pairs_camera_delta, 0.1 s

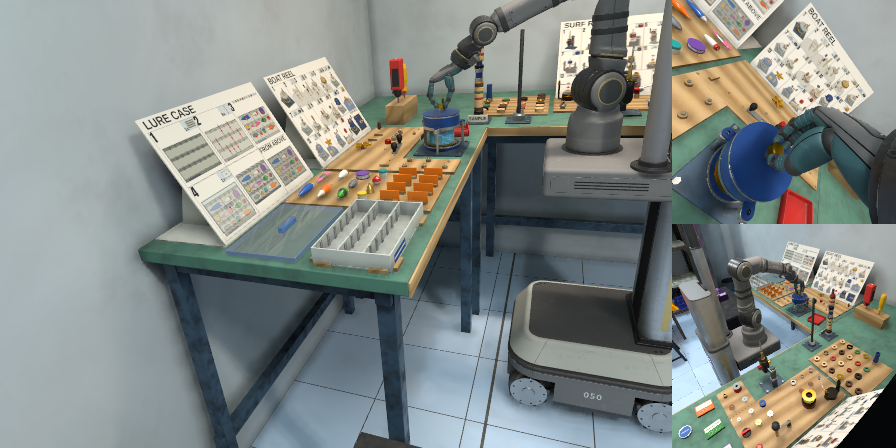R 300 -344 1355, 8 90 43, -92 -10 38, 13, tips 13 26 104, 20 51 105, 5 51 106. Base. Camera 1223, -11 -90 -42

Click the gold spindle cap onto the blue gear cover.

position x=+0 y=+2 z=+1 grip=-13 thumb thumb_x=+1 thumb_y=+14 thumb_z=-4 index index_x=-1 index_y=-6 index_z=-2 middle middle_x=+0 middle_y=-9 middle_z=-4 | base forward=+0 left=+0 turn_left=+0.0
